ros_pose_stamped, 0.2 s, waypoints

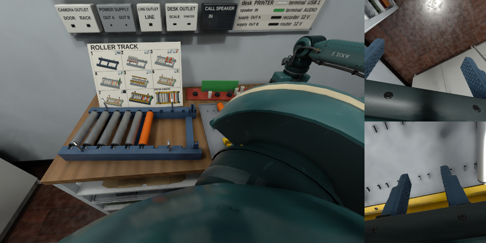R 83 -675 106, 0 1 -100, -72 -69 -1, 43. L 433 341 257, 0 0 -100, 0 100 0, 110. Base. Head -50 45. Camera 82 -62 454, 46 -53 -71, -76 -65 0
right_pose: {position: {x: 0.0828, y: -0.6745, z: 0.1058}, orientation: {x: -0.920, y: 0.391, z: -0.001, w: 0.003}}
right_gripper: {position: 0.0433}
left_pose: {position: {x: 0.4331, y: 0.3407, z: 0.2565}, orientation: {x: 0.001, y: 1.000, z: -0.001, w: 0.001}}
left_gripper: {position: 0.1100}
base: {forward: 0.0000, left: 0.0000, turn_left: 0.000}
head: {pan: -0.864, tilt: 0.792}

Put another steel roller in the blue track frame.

right_pose: {position: {x: 0.0436, y: -0.7224, z: 0.1058}, orientation: {x: -0.922, y: 0.387, z: 0.001, w: -0.001}}
left_pose: {position: {x: 0.4329, y: 0.3403, z: 0.2567}, orientation: {x: 0.001, y: 1.000, z: -0.001, w: 0.001}}
base: {forward: -0.0001, left: 0.0000, turn_left: 0.000}
head: {pan: -0.863, tilt: 0.791}
